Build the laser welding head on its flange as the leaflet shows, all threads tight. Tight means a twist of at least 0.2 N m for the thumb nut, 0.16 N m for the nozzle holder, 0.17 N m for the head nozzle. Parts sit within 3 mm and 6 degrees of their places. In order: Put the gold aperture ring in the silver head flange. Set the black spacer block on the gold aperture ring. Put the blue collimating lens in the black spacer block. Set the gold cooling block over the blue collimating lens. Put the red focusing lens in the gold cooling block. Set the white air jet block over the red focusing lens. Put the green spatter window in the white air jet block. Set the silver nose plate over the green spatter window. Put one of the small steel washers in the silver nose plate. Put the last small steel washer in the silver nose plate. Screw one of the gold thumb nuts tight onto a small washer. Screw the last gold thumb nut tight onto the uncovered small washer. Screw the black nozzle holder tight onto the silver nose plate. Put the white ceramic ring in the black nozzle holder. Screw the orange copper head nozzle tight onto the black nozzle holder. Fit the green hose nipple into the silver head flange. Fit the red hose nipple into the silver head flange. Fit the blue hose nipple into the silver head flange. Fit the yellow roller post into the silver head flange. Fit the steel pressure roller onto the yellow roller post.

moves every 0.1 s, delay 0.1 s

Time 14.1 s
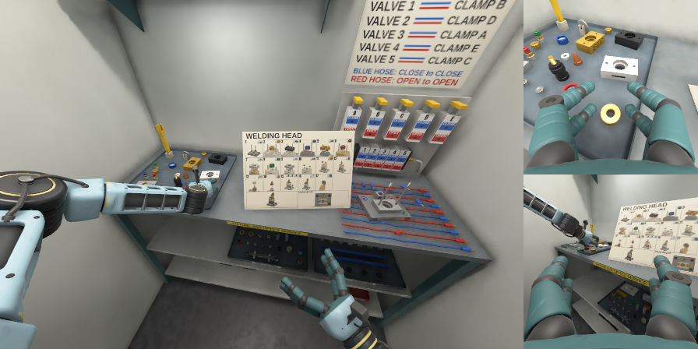C538 R529617301449493586586500551111t519434631i519566631m481566631r481434631e594605188 L441627388481550585598500522044t519530631i519470631m481470631r481530631e405557298

L500510500
L500510500e507501504
Re500501500 L501510500
L501508499e509496506
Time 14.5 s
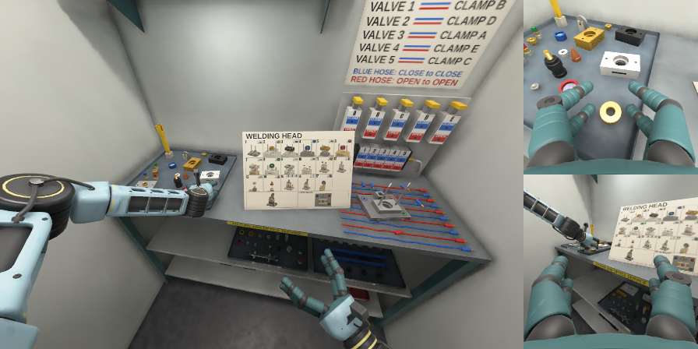C538 R529618301449493586586500551111t519434631i519566631m481566631r481434631e594605188 L441632389481550585598500522046t519531631i519469631m481469631r481531631e407559299

L500508499
L500504499e508493505
L500503499
hold
